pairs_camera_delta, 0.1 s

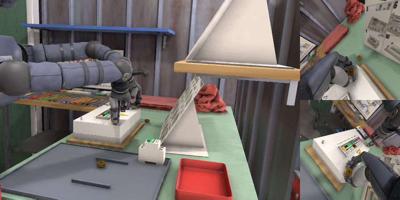R -131 75 981, -5 98 19, -12 -20 97, 18, tips 15 30 124, 24 62 125, 7 64 125, -10 43 56, -22 42 51. L -72 27 1245, -5 98 19, -39 15 -91, 18, tips 17 -30 124, 24 -62 125, 7 -64 125, -10 -43 56, -22 -42 51. Base. Camera 1192, 5 -98 -19

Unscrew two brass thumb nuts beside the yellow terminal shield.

R: position x=+0 y=+0 z=+0 rotation rx=+1.4 ry=-25.0 rz=-4.9 grip=-15 thumb thumb_x=+0 thumb_y=+11 thumb_z=-3 index index_x=-1 index_y=-6 index_z=-2 middle middle_x=+0 middle_y=-6 middle_z=-3 ring ring_x=+0 ring_y=+0 ring_z=+0 little little_x=+0 little_y=+0 little_z=+0 | L: position x=-1 y=+0 z=+1 rotation rx=+1.9 ry=-25.0 rz=-4.4 grip=-15 thumb thumb_x=-1 thumb_y=-11 thumb_z=-4 index index_x=-1 index_y=+5 index_z=-2 middle middle_x=-1 middle_y=+5 middle_z=-2 ring ring_x=+0 ring_y=+0 ring_z=+0 little little_x=+0 little_y=+0 little_z=+0 | base forward=+0 left=+0 turn_left=+0.0
